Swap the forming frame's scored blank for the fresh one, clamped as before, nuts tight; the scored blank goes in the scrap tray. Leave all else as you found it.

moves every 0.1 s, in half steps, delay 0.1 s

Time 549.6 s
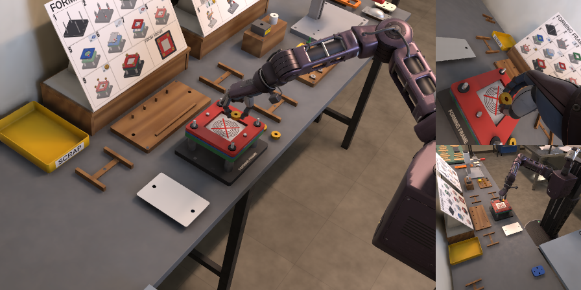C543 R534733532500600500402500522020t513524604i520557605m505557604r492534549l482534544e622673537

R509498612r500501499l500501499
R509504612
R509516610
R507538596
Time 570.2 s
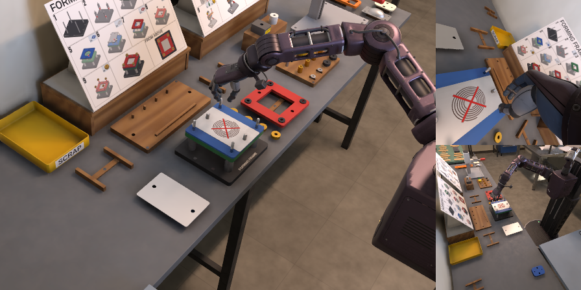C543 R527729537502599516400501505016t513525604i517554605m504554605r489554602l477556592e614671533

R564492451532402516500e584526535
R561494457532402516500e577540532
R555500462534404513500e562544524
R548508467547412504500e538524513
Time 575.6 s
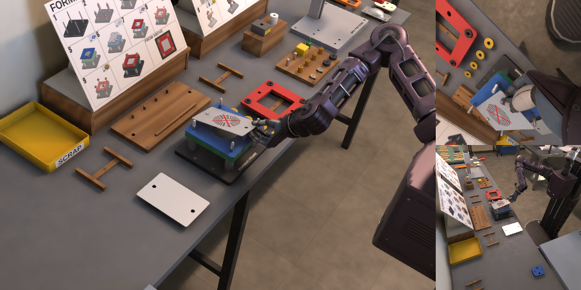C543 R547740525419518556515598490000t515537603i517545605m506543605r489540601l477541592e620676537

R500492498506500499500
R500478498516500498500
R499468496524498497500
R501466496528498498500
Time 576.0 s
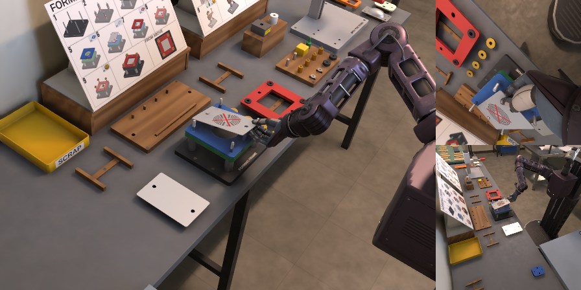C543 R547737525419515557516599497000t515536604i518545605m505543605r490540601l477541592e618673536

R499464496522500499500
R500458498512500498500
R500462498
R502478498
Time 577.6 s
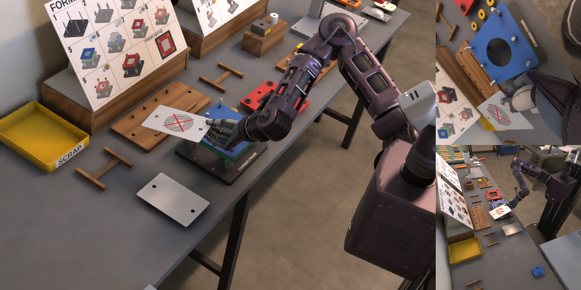C543 R506728502408509539515598512000t515536604i518545605m505543605r490540601l477541592e567668523

B545534581
R504498497500500502500 B546534582
B545533579
B543531575
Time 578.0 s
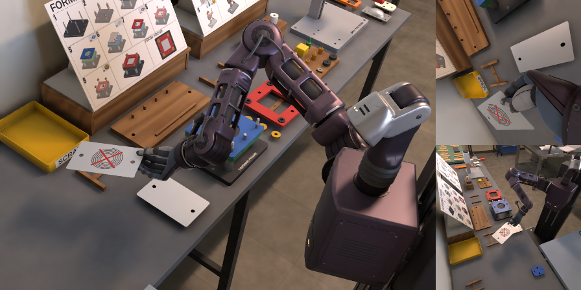C543 R472728472402509520512598515000t514536604i517545605m505543605r490540601l477541592e533668508

B540529570
B535525561
B530522552
B524517541
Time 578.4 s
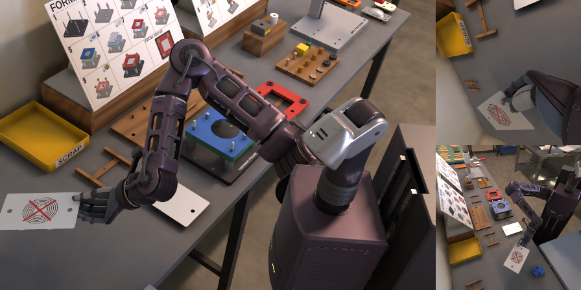C543 R443728432400509498508598518000t514536604i517545605m505543605r490540601l477541592e491668479

B517512530
B509506517
hold
hold
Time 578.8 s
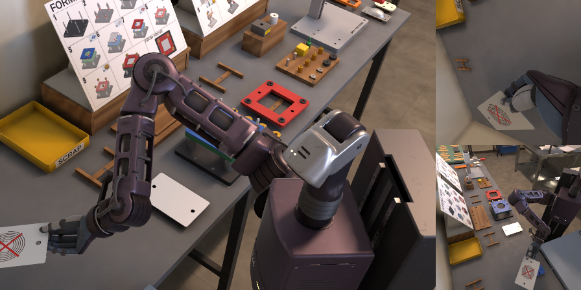C543 R435728417401509490507598518000t514536604i517545605m505543605r490540601l477541592e483668471

hold
Rt501530482r500499500
hold
hold
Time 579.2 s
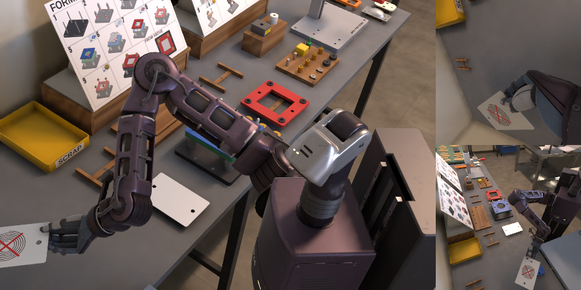C543 R435728418401509490507598518000t514536604i517545605m505543605r490541602l477541592e483668471

hold
R498500527500506500500
R494502557500514498500
R489504584498518498500
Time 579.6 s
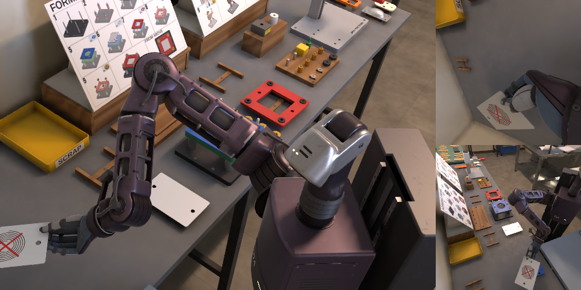C543 R435728421401509493508598518000t514536604i517545605m505543605r490541602l477541592e484669475

R487504597498522498500t501530482r500497499
R486504603498524498500
R488504601497524496500
R488504603497522496500
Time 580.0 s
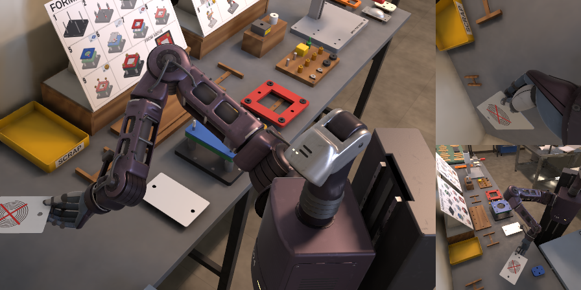C543 R432730442401511508512598515000t514536604i517545605m505543605r489540602l477541592e492672488

R486504603500522498500e544528557
R486504601500524498500e544530555
R486504601498524498500e541534545
R486504601498524498500e542536545
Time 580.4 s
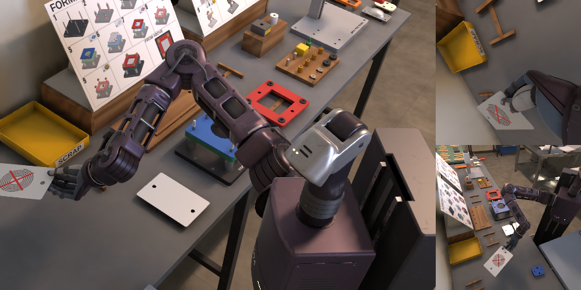C543 R429731463404514523517598511000t514536604i517545605m505543605r489540602l477541592e501677499

R486504601499524496500e537534537
R486504603499524496500e535534532
R486504603498522498500
R486504601498522498500t500529482r501496498
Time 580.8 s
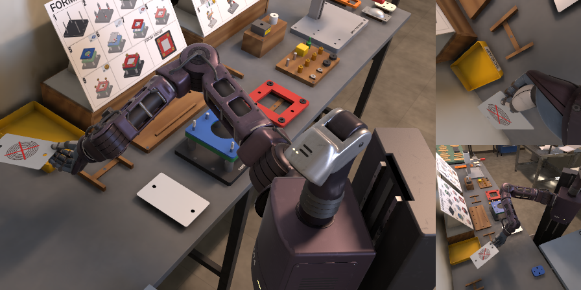C543 R426732482408516536520598508000t514536604i517545605m505543605r489540602l477541592e507682504

R486502601500524498500e518520514
R486504601500524498500
R486508601497524496500
R483522593495522493500
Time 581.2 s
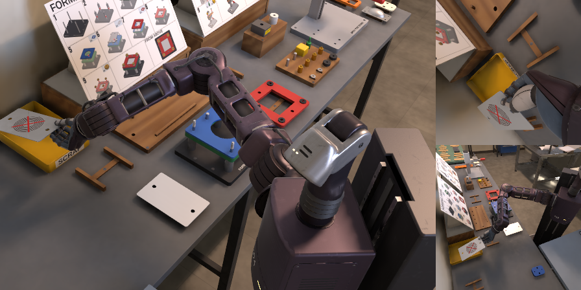C543 R423733504415519550523597503000t513536604i517545605m505543605r489540602l477541592e510687507

R481538581492520489500
R483556555490514485500
R488562528487508482500
R495554507485502478500
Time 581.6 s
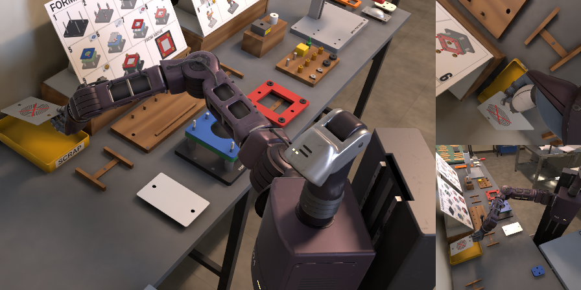C543 R420743522426530560532595493000t513536604i517545605m505543605r489540602l477541592e504689503

R498540498485498478500
R500532498485496476500
R500530500485496476500
R500526500483500476500
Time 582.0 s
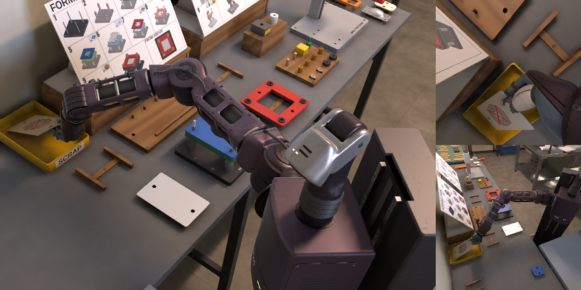C543 R419751522431545556545588485000t513536604i517545605m505542605r489540602l477541592e500691500

R500522498483502476500
R500520498485504476500
R500518498485504478500t500528483i498478487
R500512498490502485500l501498499
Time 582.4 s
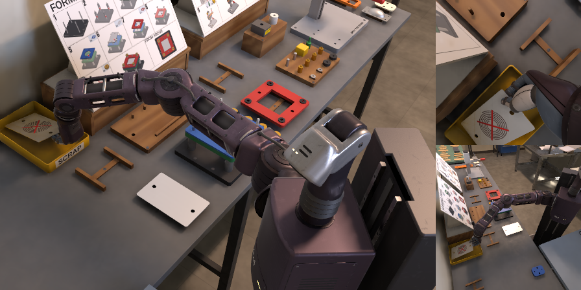C543 R419758522442564549560575473000t514537603i517546606m505543605r489540602l477541592e490696491

R502504498
Ri498479488
hold
hold
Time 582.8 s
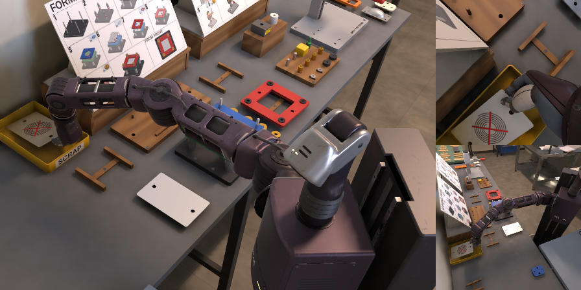C543 R419759522445568547563572471000t514537603i518545605m505543606r489541603l477540591e489697489

hold
Rt499522489i499483492m499492495l501499500
Rt499508497i500494498m500497499r500498499l501500500
Rt500499500i500501500m500501500r500501500l500501500
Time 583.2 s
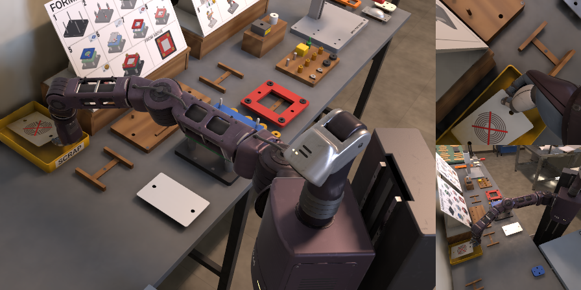C543 R419759522445568548563572471000t514536603i517546605m503543606r489541603l477540592e489697489

Rt500497500i500503500m501503500r500503500l500502500
Rt500495500i500505500m501505500r500506500l500504500
Rt499491500i500508499m501510499r500510499l499515501
Rt499491501m500508500r501510499l500512500
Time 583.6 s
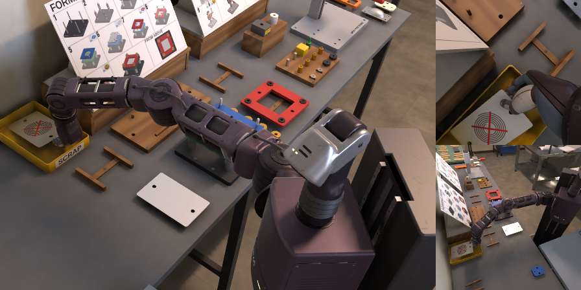C543 R419759522445569547563571471007t514531603i518552605m505549606r489548603l476546592e489697489

Rt499494501i500503500m499505500l500507500
R504496497m499501500r501502500l501504499
R511490492500500498500
R517482490497502496500
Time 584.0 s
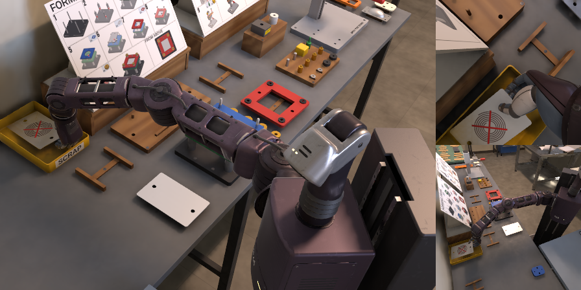C543 R420759522445569547564571471017t513525604i517555605m504554605r490554602l477555591e489697490

R517476490m499500500l500501500
R513470490500500500500
R511452492507500509500i500499500
R513430490513500518500
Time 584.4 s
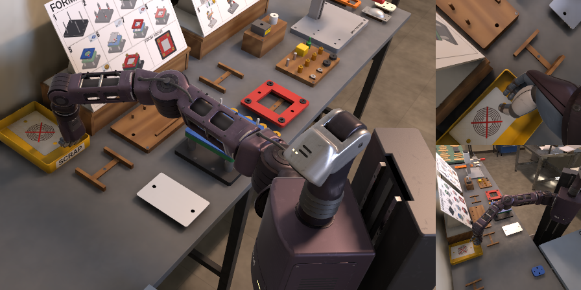C543 R422752520445568548563572471017t513525604i517555605m503554605r490554602l477556591e493692494

R517406477520502528500i500499500e563446550
R520394457521500533500
R524412424514492528500
R526440395507484519500
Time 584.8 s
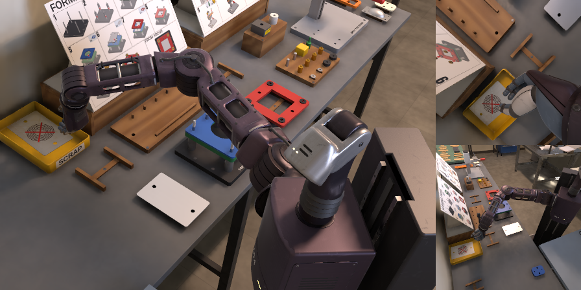C543 R425735515434551555549585480017t513525604i517554605m503554605r490554602l477556591e503684502

R524468378502480512500
R523484372499478506500
R522494368497478505500e486480486
R524496365494478503500e476466475
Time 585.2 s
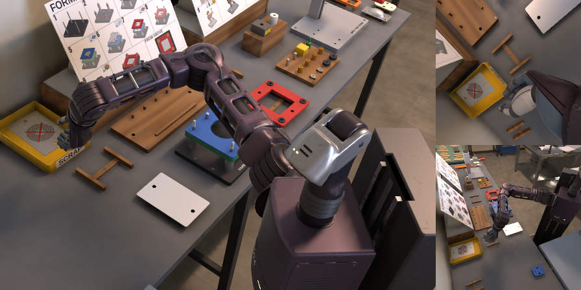C543 R429728487422544544543589488017t513525604i517554605m503554605r490554602l477556591e506681503

R524494367496480503500e470466470
R524494365496478503500e463468463
R522496368496478503500e459460453
R522496370496478503500e458460445
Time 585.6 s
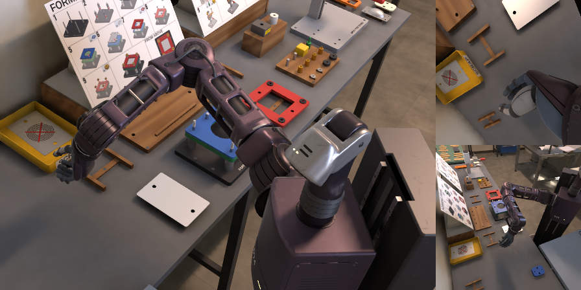C543 R434727461415542532542590492017t513525604i517554605m503554605r490554602l477556591e499673496

R522494368496480503500e453468438
R524494367495480505500e454466430
R524494367495478505500e459454419
R524492369497478505500
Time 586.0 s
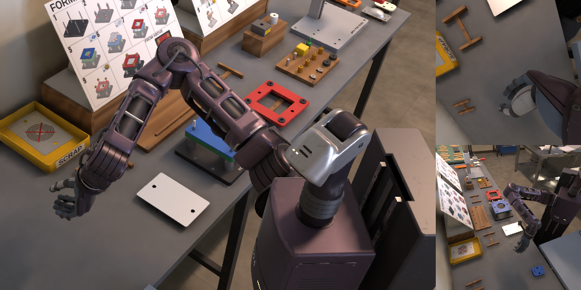C543 R437726437411540520540591495017t513525604i517554605m503554605r490554602l477556591e492668486

R523492374496480503500
R520494380496480503500
R517496401496484503500
R514496425499488504500
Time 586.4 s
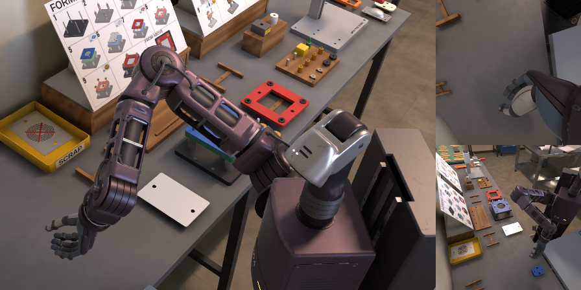C543 R442725410408538506538592499017t513525604i517554605m503554605r490554602l477556591e483662465

R509498460498494502500
R504498485
hold
R502498500500498500500
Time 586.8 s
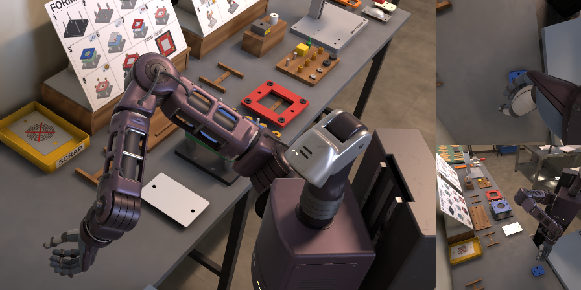C543 R442724405407537503537593499017t513525604i517554605m503554605r490554602l477556591e482662461

hold
hold
B498499497
B493496489
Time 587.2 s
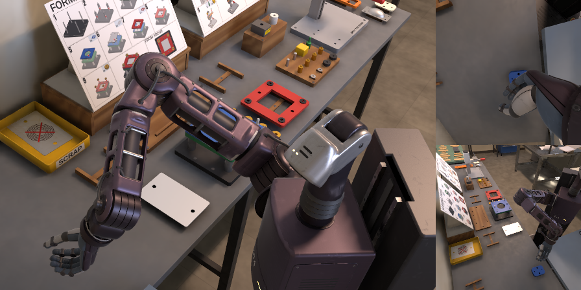C543 R442724405407538503538593499017t513525604i517554605m503554605r490554602l477556591e482662462

B485491476
B477486463
B469481451
B463478441
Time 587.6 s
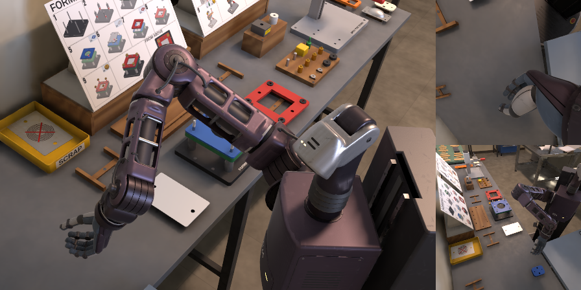C543 R452724423408538512537593495017t513525604i517554605m503554605r490554602l477556591e496661476

B457475432
B454474427
B450472422
B448472419
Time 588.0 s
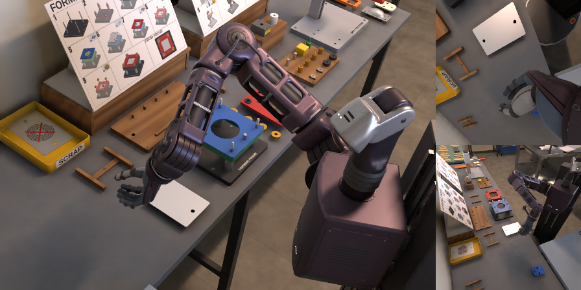C543 R473724455412538528536593489017t513525604i517554605m503554605r490554602l477556591e521661495

B449472419
B450472421
B453473426
B457476433
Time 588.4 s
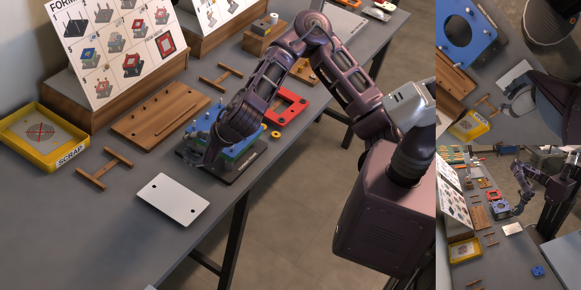C543 R508724489420538547532593481017t513525604i517554605m503554605r490554602l477556591e564662517

B463479441
B469482451
B477486462
B485490475
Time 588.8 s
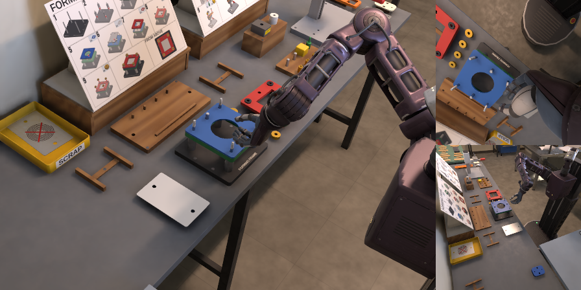C543 R537724507429537559529593476017t513525604i517554605m503554605r490554602l477556591e599662527

B493495488
hold
hold
hold
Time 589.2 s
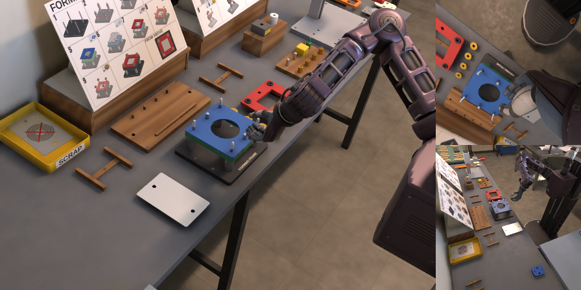C543 R543724511431537562528593475017t513525604i517554605m503554605r490554602l477556591e609662528

hold
hold
hold
hold
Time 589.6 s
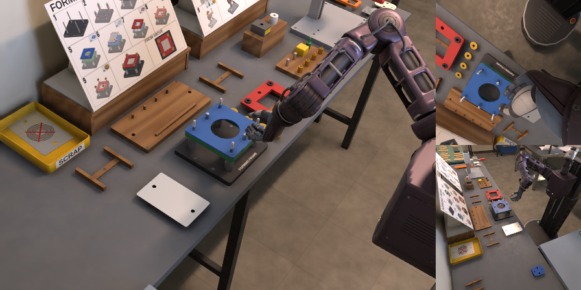C543 R543724511431538562528593475017t513525604i517554605m503554605r490554602l477556591e609662528

R486504472495498495500e479484477
R472510445490496487500e456480458
R459512421488494484500e438492448
R453516410485492480500e432510447
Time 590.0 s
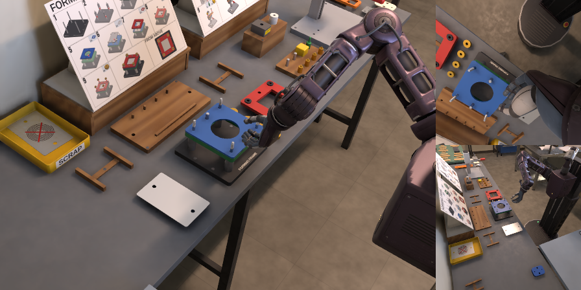C543 R538726502432545558535589471017t513525604i517554605m503554605r490554602l477556591e602659522

R451518406483492480500
R451516406483492478500
R451518406483492478500
R453524410483490480500
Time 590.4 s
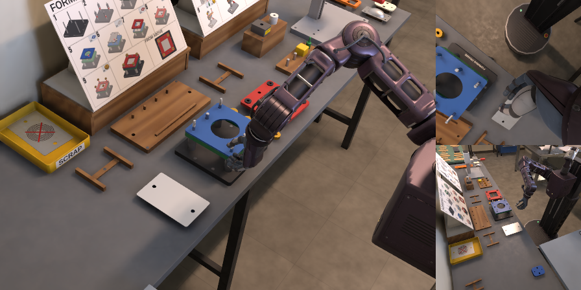C543 R528730483438562548550579463017t513525604i517554605m503554605r490554602l477556591e588665510

R459546421486492484500
R467568440490494487500e452574462
R481588466e466596487
R494598487e483608508
